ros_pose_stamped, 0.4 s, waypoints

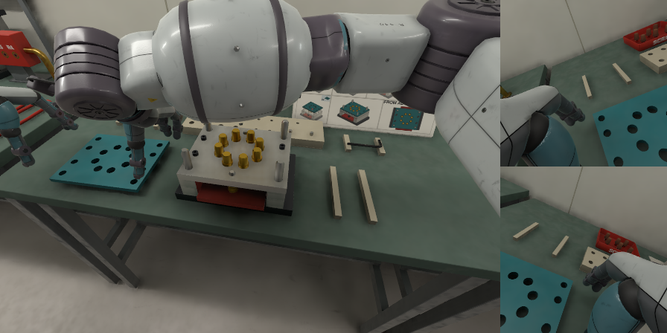R 641 241 82, 2 16 -99, 98 -18 -1, 119, tips 21 -14 152, 34 130 154, 9 130 154. L 666 517 79, -1 -18 -98, -100 0 1, 119, tips 21 14 152, 33 -125 155, 9 -130 155. Base. Camera 260 5 412, 71 4 -70, 6 -100 0
right_pose: {position: {x: 0.6412, y: 0.2412, z: 0.0815}, orientation: {x: -0.767, y: -0.637, z: -0.059, w: 0.055}}
right_gripper: {position: 0.1190}
right_thumb: {thumb_x: 0.0212, thumb_y: -0.0135, thumb_z: 0.1519}
right_index: {index_x: 0.0336, index_y: 0.1297, index_z: 0.1537}
right_middle: {middle_x: 0.0094, middle_y: 0.1300, middle_z: 0.1544}
left_pose: {position: {x: 0.6661, y: 0.5171, z: 0.0785}, orientation: {x: 0.705, y: -0.704, z: 0.059, w: 0.066}}
left_gripper: {position: 0.1190}
left_thumb: {thumb_x: 0.0210, thumb_y: 0.0141, thumb_z: 0.1515}
left_index: {index_x: 0.0330, index_y: -0.1252, index_z: 0.1551}
left_middle: {middle_x: 0.0088, middle_y: -0.1299, middle_z: 0.1547}
base: {forward: 0.0000, left: 0.0000, turn_left: 0.000}

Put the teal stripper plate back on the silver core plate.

right_pose: {position: {x: 0.6402, y: 0.2407, z: 0.0509}, orientation: {x: -0.766, y: -0.637, z: -0.065, w: 0.056}}
right_thumb: {thumb_x: 0.0212, thumb_y: -0.0142, thumb_z: 0.1514}
right_index: {index_x: 0.0335, index_y: 0.1298, index_z: 0.1538}
right_middle: {middle_x: 0.0094, middle_y: 0.1302, middle_z: 0.1543}
left_pose: {position: {x: 0.6643, y: 0.5204, z: 0.0486}, orientation: {x: 0.705, y: -0.704, z: 0.060, w: 0.062}}
left_thumb: {thumb_x: 0.0211, thumb_y: 0.0142, thumb_z: 0.1515}
left_index: {index_x: 0.0332, index_y: -0.1294, index_z: 0.1540}
left_middle: {middle_x: 0.0088, middle_y: -0.1301, middle_z: 0.1547}
base: {forward: 0.0000, left: 0.0002, turn_left: 0.001}
